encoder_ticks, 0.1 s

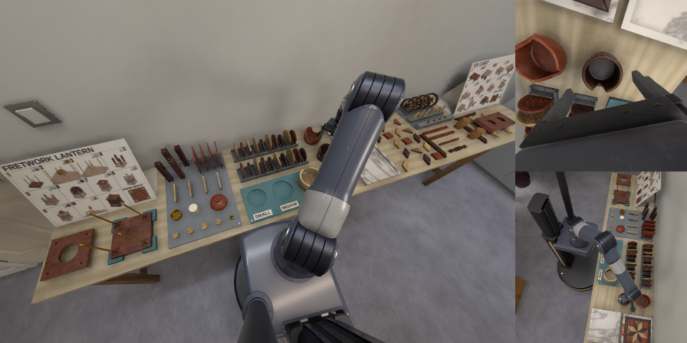R joints 37 57 63 0 60 14, 510 -342 912, 0 1 -100, -78 -62 0, 110. Torso joints 552. Base. Head -12 57. Camera 10 138 1564, 53 -11 -84, -20 -98 0
2473,2697,2765,2051,2733,2208,110,552,0,0,2048,1916,2700

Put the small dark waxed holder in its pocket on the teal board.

2473,2704,2753,2048,2733,2221,110,552,0,0,2048,1916,2700
